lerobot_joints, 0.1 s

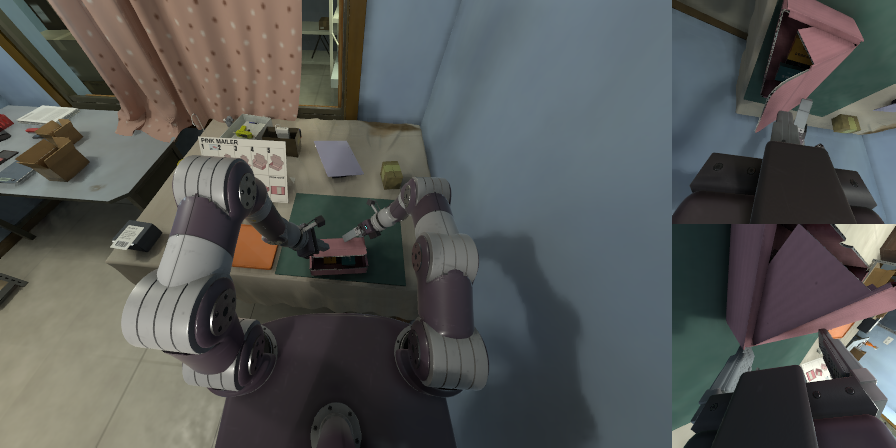R joints 4 64 17 74 63 46 92, 516 -74 839, 3 64 -77, -52 66 54, 94. L joints -6 11 48 107 99 31 12, 396 41 957, 23 -54 -81, 97 23 12, 0. Torso joints 762. Base. Head 0 54. Camera 16 0 1627, 58 0 -81, 0 -100 0
{"right_j1.pos": 3.6, "right_j2.pos": 64.1, "right_j3.pos": 17.4, "right_j4.pos": 73.9, "right_j5.pos": 62.9, "right_j6.pos": 46.2, "right_j7.pos": 91.8, "right_grip.pos": 100, "left_j1.pos": -5.7, "left_j2.pos": 11.1, "left_j3.pos": 48.0, "left_j4.pos": 107.0, "left_j5.pos": 99.0, "left_j6.pos": 31.4, "left_j7.pos": 11.9, "left_grip.pos": 0, "t1.pos": 761.7, "forward.pos": 0.0, "left.pos": 0.0, "turn_left.pos": 0.0, "pan.pos": 0.1, "tilt.pos": 54.4}

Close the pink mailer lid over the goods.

{"right_j1.pos": 3.6, "right_j2.pos": 64.1, "right_j3.pos": 17.5, "right_j4.pos": 74.0, "right_j5.pos": 63.0, "right_j6.pos": 46.0, "right_j7.pos": 91.6, "right_grip.pos": 100, "left_j1.pos": -15.1, "left_j2.pos": 9.5, "left_j3.pos": 50.8, "left_j4.pos": 108.0, "left_j5.pos": 114.3, "left_j6.pos": 30.9, "left_j7.pos": 20.4, "left_grip.pos": 0, "t1.pos": 761.7, "forward.pos": -0.2, "left.pos": -0.1, "turn_left.pos": 0.0, "pan.pos": 0.0, "tilt.pos": 54.3}
